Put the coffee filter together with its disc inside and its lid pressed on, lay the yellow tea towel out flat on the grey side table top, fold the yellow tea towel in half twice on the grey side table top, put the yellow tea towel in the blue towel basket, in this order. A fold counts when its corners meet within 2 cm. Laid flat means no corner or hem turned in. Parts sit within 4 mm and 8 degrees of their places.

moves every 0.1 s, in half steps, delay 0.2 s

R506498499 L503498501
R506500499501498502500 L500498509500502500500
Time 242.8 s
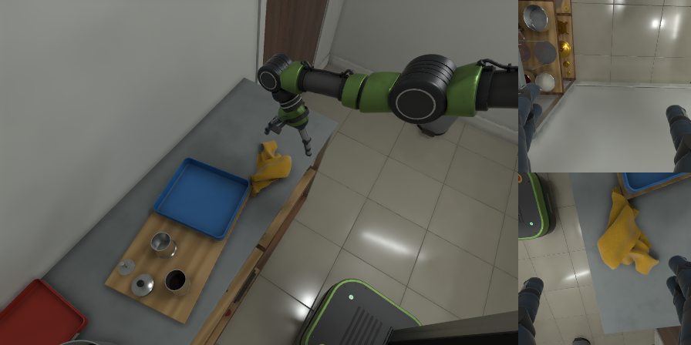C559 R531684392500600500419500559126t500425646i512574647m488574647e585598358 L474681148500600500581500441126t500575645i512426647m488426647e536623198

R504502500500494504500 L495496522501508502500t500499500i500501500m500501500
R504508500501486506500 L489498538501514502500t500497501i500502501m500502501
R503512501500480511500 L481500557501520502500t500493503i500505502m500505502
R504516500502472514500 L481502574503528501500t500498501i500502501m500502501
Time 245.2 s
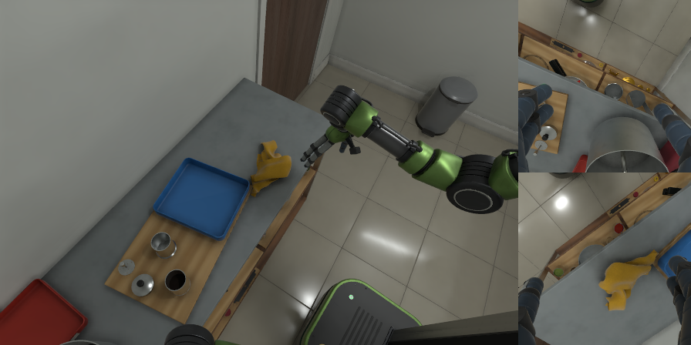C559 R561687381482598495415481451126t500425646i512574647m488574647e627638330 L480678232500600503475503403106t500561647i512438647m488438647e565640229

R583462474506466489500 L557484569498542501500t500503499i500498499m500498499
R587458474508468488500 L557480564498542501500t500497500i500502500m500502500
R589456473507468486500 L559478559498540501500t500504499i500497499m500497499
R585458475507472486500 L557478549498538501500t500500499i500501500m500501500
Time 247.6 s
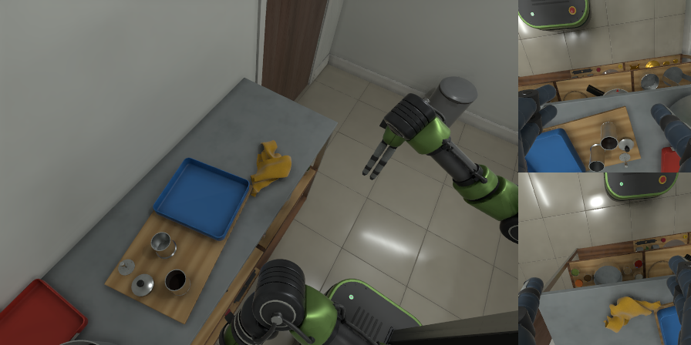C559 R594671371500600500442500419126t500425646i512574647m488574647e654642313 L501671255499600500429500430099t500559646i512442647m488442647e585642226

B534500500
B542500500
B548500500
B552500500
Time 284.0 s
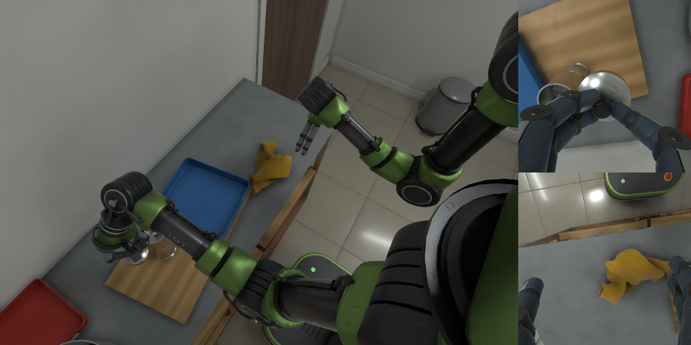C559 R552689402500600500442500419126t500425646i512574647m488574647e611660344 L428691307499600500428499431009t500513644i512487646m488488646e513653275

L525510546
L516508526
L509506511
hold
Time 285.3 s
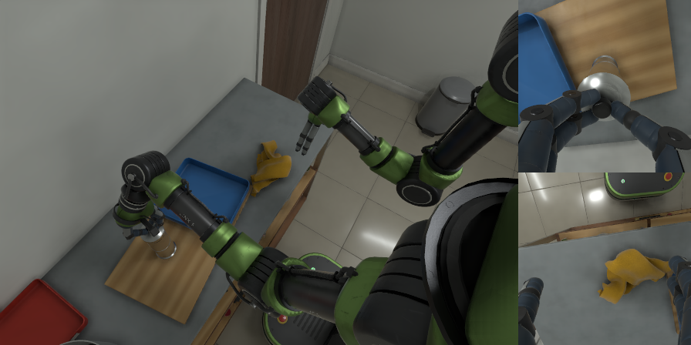C559 R552689402500600500442500419126t500425646i512574647m488574647e611660344 L435693320501600502428502431009t500513644i512487646m488488646e514652279

hold
hold
hold
L502500499
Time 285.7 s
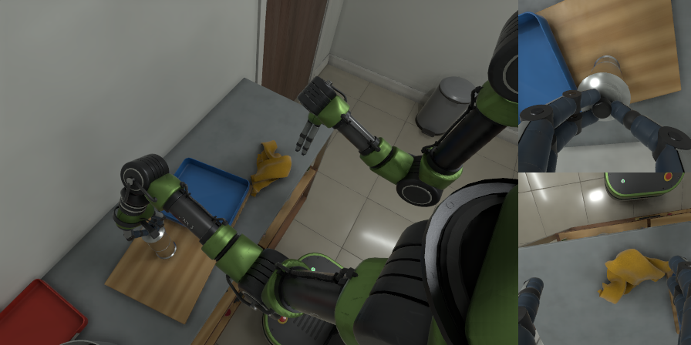C559 R552689402500600500442500419126t500425646i512574647m488574647e611660344 L435694320502600505428505431009t500513644i512487646m488488646e514652278

L502502499
L501504497
L501506497
L501506497
L502508499
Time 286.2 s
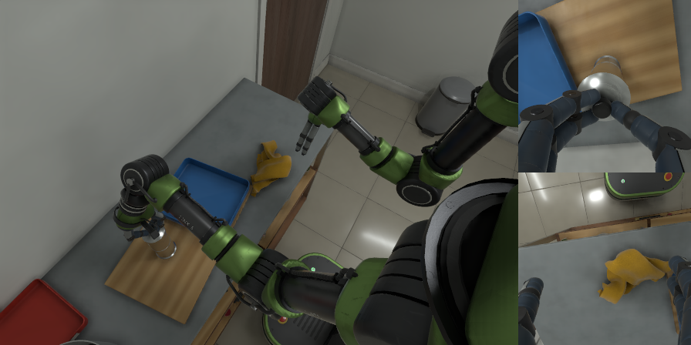C559 R552689402500600500442500419126t500425646i512574647m488574647e611660344 L435695320502600505428505431009t500513644i512487646m488488646e514652278

L502508499
L502508499
L502508499
L501506497
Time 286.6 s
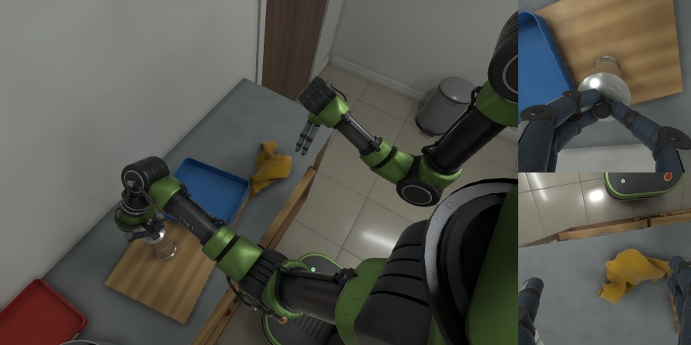C559 R552689402500600500442500419126t500425646i512574647m488574647e611660344 L435696320502600505428505431009t500513644i512487646m488488646e514652278

L501504497
L501506497
hold
hold
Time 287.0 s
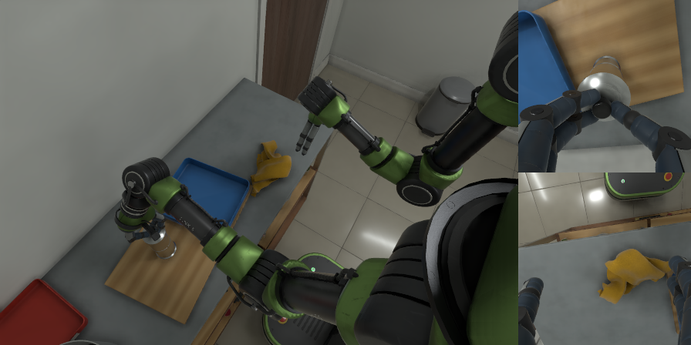C559 R552689402500600500442500419126t500425646i512574647m488574647e611660344 L435697320502600505428505431009t500513644i512487646m488488646e515652278

L501506497
L501508497
L501510497
L502512499
L502514499
hold
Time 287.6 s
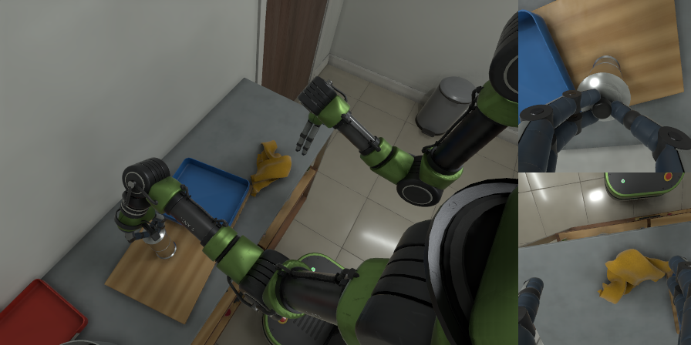C559 R552689402500600500442500419126t500425646i512574647m488574647e611660344 L435697320502600505428505431009t500513644i512487646m488488646e514652278

L503516497500500500500
L503518497
hold
hold
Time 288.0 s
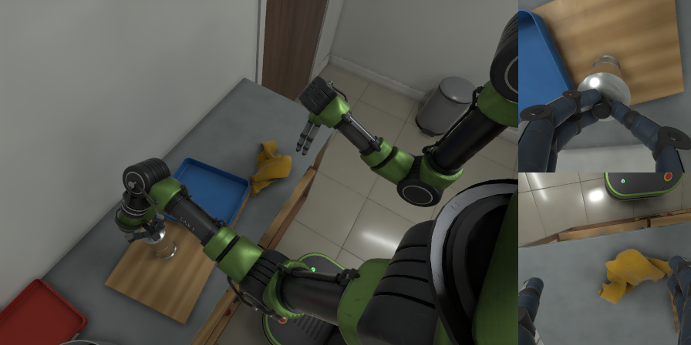C559 R552689402499600500442500419126t500425646i512574647m488574647e611660344 L434697320501600505428504431008t500513644i512487646m488488646e514652278

L501516497
L501512497
L503510497
L504506498
L504502498
L504500498
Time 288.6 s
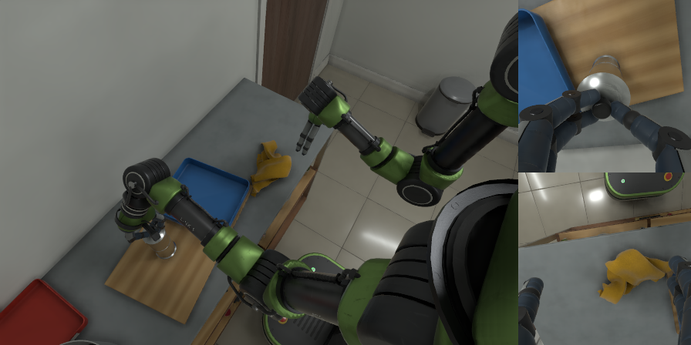C559 R552689402500600500442500419126t500425646i512574647m488574647e611660344 L434697320501600505428504431008t500513644i512487646m488488646e514652278

L501496497
L501494497
hold
hold
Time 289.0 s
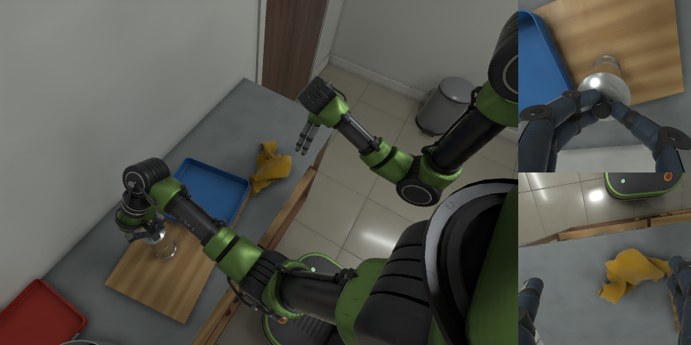C559 R552689402500600500442500419126t500425646i512574647m488574647e611660344 L434697320502600505428504431009t500513644i512487646m488488646e515652278

hold
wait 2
L502500499
L502502499
L500504500
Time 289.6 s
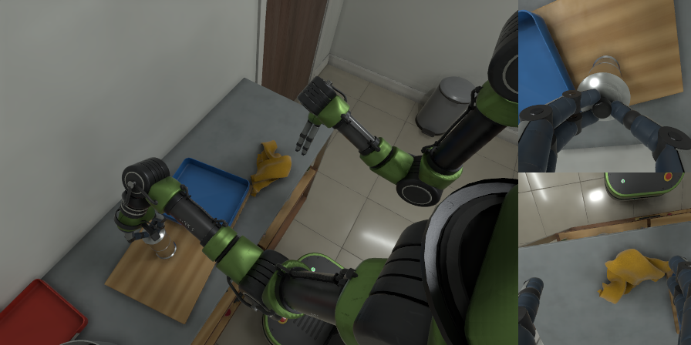C559 R552689402500600500442500419126t500425646i512574647m488574647e611660344 L434697320502600505428504431009t500513644i512487646m488488646e515652278

L500506500
L500508500
L501510497
hold
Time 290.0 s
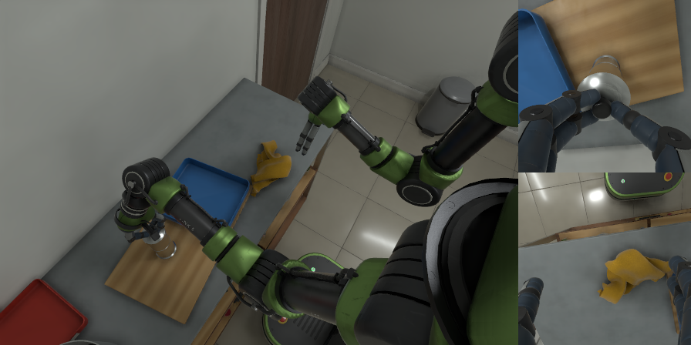C559 R552689402500600500442500419126t500425646i512574647m488574647e611660344 L434697320501600505428504431009t500513644i512487646m488488646e514652278

hold
Li500511497m500511496
Lt500497500i500501501m500501501
Lt500519507i500482506m500484505
Lt500544506i500454504m500456505
Lt500559501i500451503m500453503
